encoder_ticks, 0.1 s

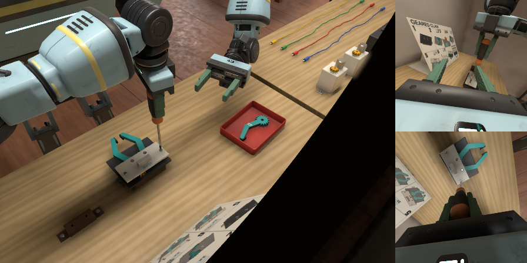R joints 117 -7 -82 91 -89 97 -163, 375 123 211, 0 0 -100, -99 15 0, 29. L joints -11 114 -14 122 -128 -57 15, 394 271 200, 42 -91 0, -91 -42 0, 66. Torso joints 415. Base. Camera 838 -115 688, -53 42 -74, 60 80 2
3378,1970,1111,3084,1038,3156,192,29,1926,3344,1890,3438,591,1399,2216,66,415,0,0,2048

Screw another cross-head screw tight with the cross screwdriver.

3376,1970,1109,3081,1035,3154,189,0,1925,3344,1890,3438,591,1399,2216,66,415,0,0,2048
